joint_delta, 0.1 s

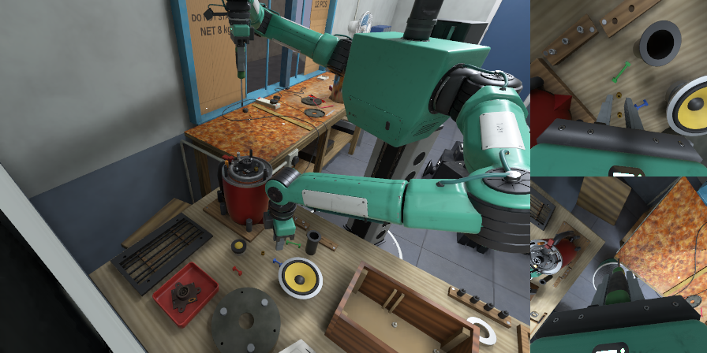R joints 115 58 -88 110 110 -106 -109, 499 -296 402, 0 0 -100, -26 -97 0, 29. L joints 85 35 -107 97 -97 70 47, 585 159 35, 0 0 -100, 30 95 0, 22. Torso joints 607. Base. Camera 837 516 602, -39 -69 -61, -88 46 4

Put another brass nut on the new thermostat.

R500500500500500500500471 L489498502493494498575497 B500500500
